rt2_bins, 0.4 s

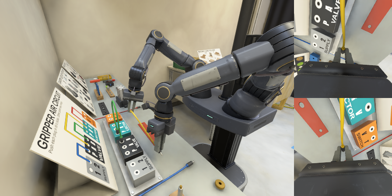R 561 -182 73, 20 -12 -97, 90 -36 23, 12. L 567 144 72, 20 10 -97, -93 -29 -22, 12. Base. Camera 772 477 468, -40 -81 -42, -89 45 -4

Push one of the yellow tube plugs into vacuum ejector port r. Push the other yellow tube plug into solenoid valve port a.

0 130 140 140 159 96 86 254 128 118 140 95 100 169 254 128 128 128
